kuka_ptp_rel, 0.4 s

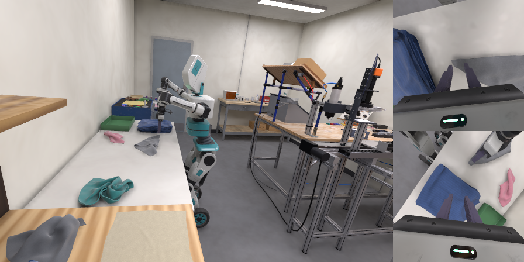R joints 112 74 -79 114 -66 101 -73, 378 -300 1087, 13 22 -97, 85 47 22, 36. L joints 107 6 -109 101 100 -64 92, 387 -61 894, 7 -12 -99, 0 99 -12, 36. Torso joints 335. Base. Camera 397 1733 1455, -19 -94 -29, -98 17 9

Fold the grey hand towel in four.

R: PTP_REL {A1 -0.04, A2 0.06, A3 -0.02, A4 0.03, A5 -0.03, A6 -0.04, A7 -0.05}
L: PTP_REL {A1 6.53, A2 9.04, A3 3.05, A4 5.75, A5 6.03, A6 -6.56, A7 -1.08}
